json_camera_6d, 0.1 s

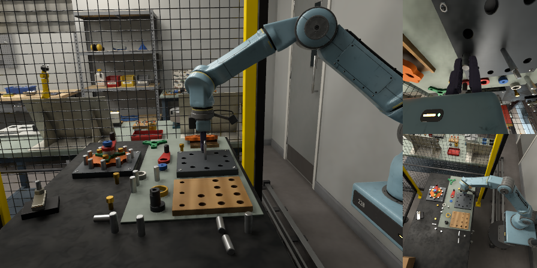R 7 38 900, 2 96 27, 7 27 -96, 13. Base. Camera 318, -3 -96 -27
{"arm": {"position": [0.007, 0.038, 0.900], "rotation": [0.998, -0.041, 0.056, 0.065, 0.267, -0.962], "gripper": 0.013}, "base": [0.000, 0.000, 0.000]}

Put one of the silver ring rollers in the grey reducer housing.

{"arm": {"position": [0.007, 0.038, 0.900], "rotation": [0.998, -0.041, 0.056, 0.065, 0.267, -0.961], "gripper": 0.027}, "base": [0.000, 0.000, 0.000]}
